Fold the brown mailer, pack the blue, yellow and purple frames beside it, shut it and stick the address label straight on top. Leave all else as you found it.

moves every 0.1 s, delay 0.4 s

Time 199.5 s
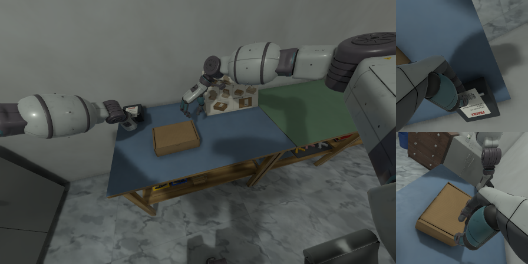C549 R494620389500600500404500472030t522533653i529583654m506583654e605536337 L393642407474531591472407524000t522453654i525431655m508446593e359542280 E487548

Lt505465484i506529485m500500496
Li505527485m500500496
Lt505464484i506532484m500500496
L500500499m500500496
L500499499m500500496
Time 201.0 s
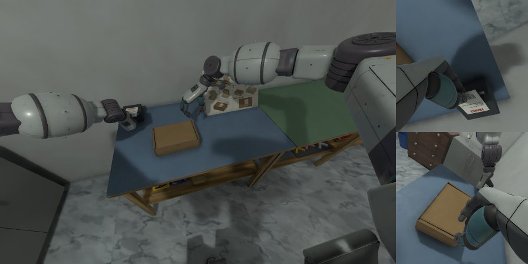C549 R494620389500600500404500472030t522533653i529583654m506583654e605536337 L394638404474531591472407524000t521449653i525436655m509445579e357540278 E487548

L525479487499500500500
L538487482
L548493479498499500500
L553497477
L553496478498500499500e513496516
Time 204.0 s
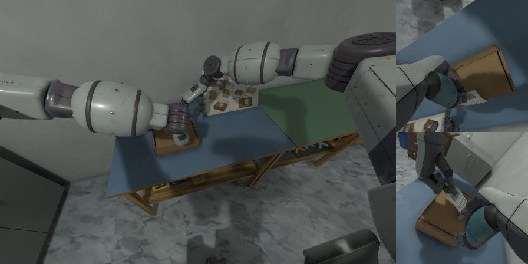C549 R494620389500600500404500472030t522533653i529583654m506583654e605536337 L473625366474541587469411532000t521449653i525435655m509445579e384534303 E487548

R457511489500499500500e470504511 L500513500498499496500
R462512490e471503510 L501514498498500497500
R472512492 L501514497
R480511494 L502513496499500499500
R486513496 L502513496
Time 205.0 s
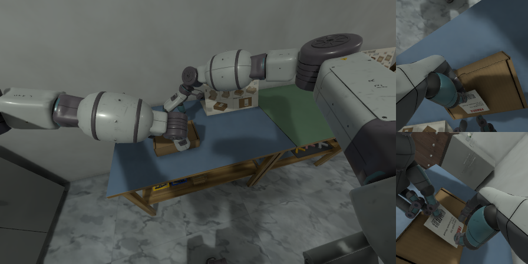C549 R468631382500600500404500471030t522533653i529583654m506583654e585539344 L474637363476546585463414536000t521449653i525435655m509445579e383542303 E487548

R501512500 L500501500
R500511500
R500510500
R500512500
R500513500t499500500
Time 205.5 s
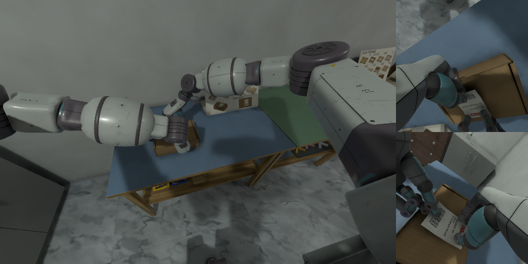C549 R467637382500600500404500471030t522533653i529583654m506583654e584543344 L474639363476546585463414536000t521449653i525435655m509445579e383544303 E487548

R501514500i501501501 L500500500498500499500
R501514500t499501500m500501501 L500499501495500498500
Rt500505499i500499500m500500501 L500498502491500497500
Rt500509499i500497500m500499500 L499498503488501497500
L499497504486500496500t508466484
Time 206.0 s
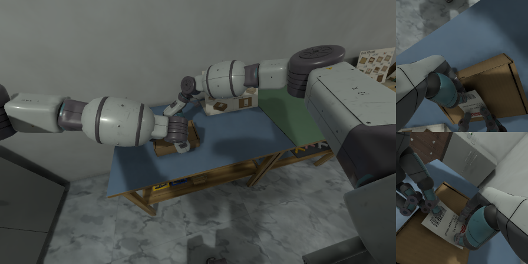C548 R467638383500600500404500471030t522532653i530582654m506583654e583545345 L474639364476547585462415536000t521449653i525436655m509445579e383545303 E487548

L499497504485500496500
Rt499506499 L499497505484500495500e501492501
Rt499504499i500498499 L499498505485500495500
Rt499503499i500499499m500501500 L499498505487500496500
Rt499502500i500499500 L499499504490500497500
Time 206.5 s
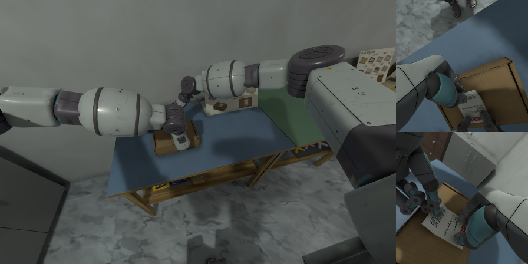C549 R467638383500600500404500472027t522534653i530582654m506582654e583545345 L474639364479564574458426552000t521449653i525436655m509445579e382541303 E487548

Rt499501500i500500501m500501501 L499500503493500498500
Rt499504500i500499501m500500501 L500501502496500499500
Ri500499500
Rt499503499
Rt499502499i500501500m500501500
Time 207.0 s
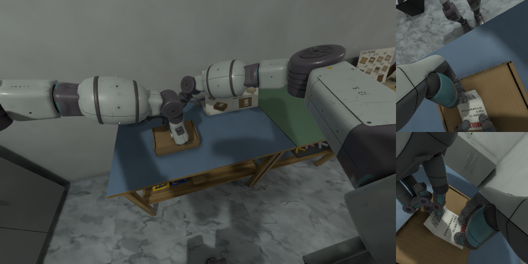C549 R467638383500600500404500472027t522534653i530581654m506582653e583544345 L474638365484578560453441566000t521449653i525436655m509445579e382540303 E487548

hold
Rt499501500 Lt499512501i500501500
Rt499503500 Lt500513501
Rt499505500i500499500m500500501 Lt502512500
L499501501t501515500i500498501
Lt498516500
Rt499503499i500499500 Lt497510500
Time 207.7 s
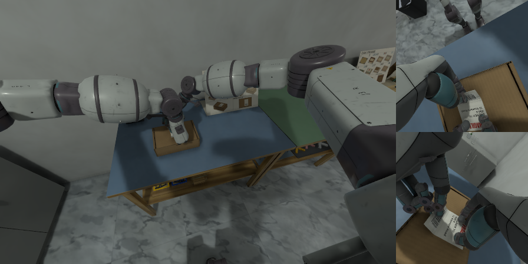C549 R467638383500600500404500472027t522534653i530581654m506582653e583545345 L474638365484579559453441566000t521453654i525437655m509445579e383541303 E487548

Rt499502499 Lt497504500
Rt499501500i500500501m500501501
Lt499499500
Rt499501500i500501500
Ri500502500
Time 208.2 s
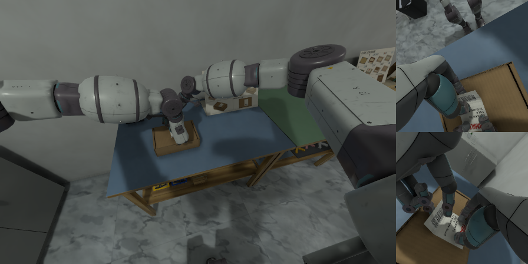C549 R467638383500600501404500471027t522534653i530581654m506582654e583545345 L474638365484579559453441566013t520473654i525435655m509445579e383541303 E487548

hold
Rt499500500
hold
Rt499501500
Ri500501500 L500502503
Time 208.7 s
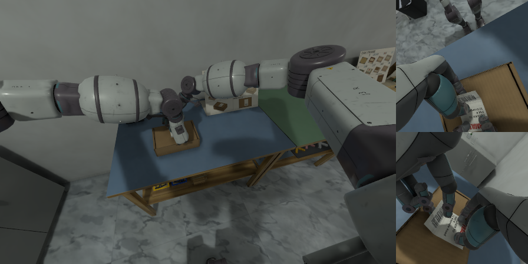C548 R467638383500600500404500471027t522534653i530581654m506581654e583545345 L474638365484579559453441566012t519472654i525435655m509445579e382541303 E487548

Rt499502500
L499502503
Rt499503500i500500501
hold
Ri500499500
Rt499502500i500501500m500501500
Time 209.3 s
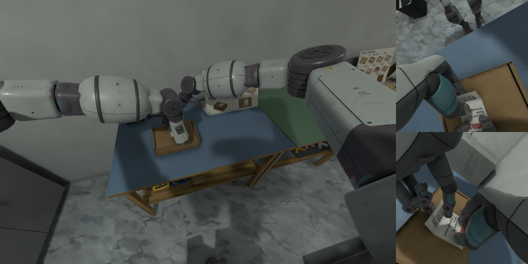C548 R467638383500600501404500471027t522534653i530581654m506582654e583545345 L474638365484579559454441566012t519472654i525436655m509445579e383541303 E487548

Rt499501500 L500502502
L500502500
Rt499500500 L501502498
Rm500501501 L501502497
Ri500501501 L502501496
Rt499501500 L501500496t500501500
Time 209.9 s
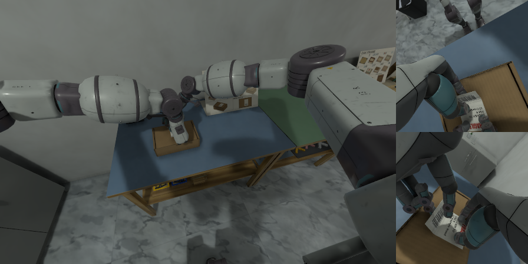C548 R467638383500600500404500471027t522534653i530581654m506582654e583544345 L474638365484579559453441566012t519472654i525436655m509445579e383541303 E487548

L501501497t500502500
Lt500502499
hold
Rt499500500 Lt500501499
hold
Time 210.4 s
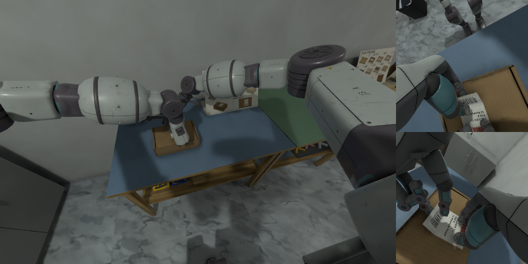C548 R467638383500600500404500472027t522534653i530581654m506582654e583545345 L475638363484579559453441566013t518473654i525436655m509445579e382541303 E487548

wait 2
L500501499
L501500495
L501497489e496493497
L500494484
L497490478
L492487474
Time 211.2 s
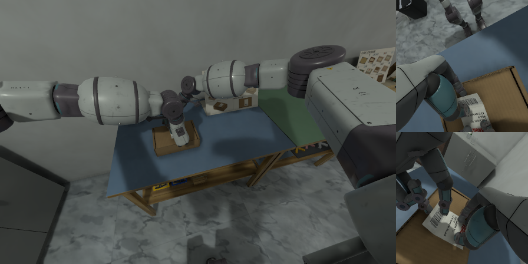C549 R467638383500600500404500472027t522534653i530581654m506581654e583545345 L475638362484579559453441566014t518475653i525436655m509445579e382541303 E487548

L481482474
L470479476e470484473
L460476480e465482466
L455475483e462483460
L455476484e465486459
